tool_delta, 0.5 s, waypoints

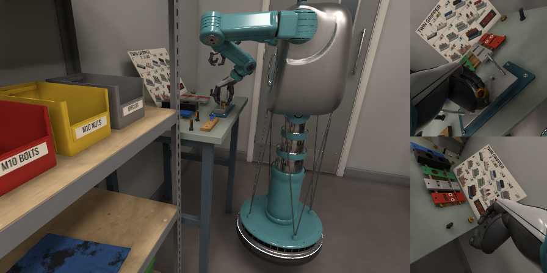R 75 189 1611, 0 100 1, -98 0 -22, 6, tips 18 32 106, 18 62 108, 6 43 75. L 100 316 1243, 1 100 1, 93 0 -38, 27, tips 15 -24 124, 24 -64 125, 6 -67 125. Base. Camera 1210, 1 37 93, 100 -3 0

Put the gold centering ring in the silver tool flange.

R500500500499501498501t500500500i500500500m500500500 L500500501499501500528t501513500i500481500m500485500 B500500500
